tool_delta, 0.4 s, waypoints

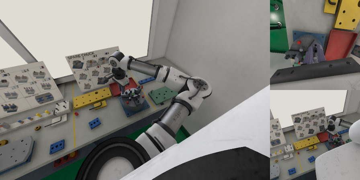R -88 456 401, 0 100 0, -72 0 70, 15. Base. Head -26 49. Camera 1455, 0 75 66, 100 0 0

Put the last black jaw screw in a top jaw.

R501501502500500500485 B500500500
